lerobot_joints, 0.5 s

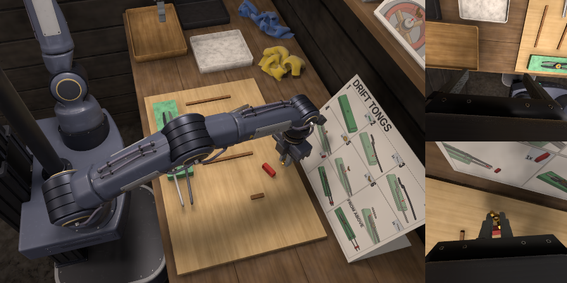R joints -8 61 -1 45 -20 77 -7, 653 -155 57, 0 0 -100, 33 -95 0, 13. L joints 5 1 -1 84 -20 93 -8, 378 361 288, 0 0 -100, 0 -100 0, 110. Torso joints 430. Base. Camera 295 -640 927, 15 56 -81, 97 -25 1
{"right_j1.pos": -7.8, "right_j2.pos": 60.9, "right_j3.pos": -0.9, "right_j4.pos": 45.1, "right_j5.pos": -19.6, "right_j6.pos": 77.1, "right_j7.pos": -6.9, "right_grip.pos": 12, "left_j1.pos": 5.1, "left_j2.pos": 1.2, "left_j3.pos": -1.4, "left_j4.pos": 83.7, "left_j5.pos": -19.9, "left_j6.pos": 92.6, "left_j7.pos": -7.8, "left_grip.pos": 100, "t1.pos": 430.4, "forward.pos": 0.0, "left.pos": 0.0, "turn_left.pos": 0.0}

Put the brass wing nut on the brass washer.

{"right_j1.pos": -9.1, "right_j2.pos": 56.8, "right_j3.pos": 0.7, "right_j4.pos": 48.6, "right_j5.pos": -20.8, "right_j6.pos": 78.7, "right_j7.pos": -14.4, "right_grip.pos": 0, "left_j1.pos": 5.1, "left_j2.pos": 1.2, "left_j3.pos": -1.4, "left_j4.pos": 83.7, "left_j5.pos": -19.9, "left_j6.pos": 92.6, "left_j7.pos": -7.9, "left_grip.pos": 100, "t1.pos": 430.4, "forward.pos": 0.0, "left.pos": 0.1, "turn_left.pos": 0.0}
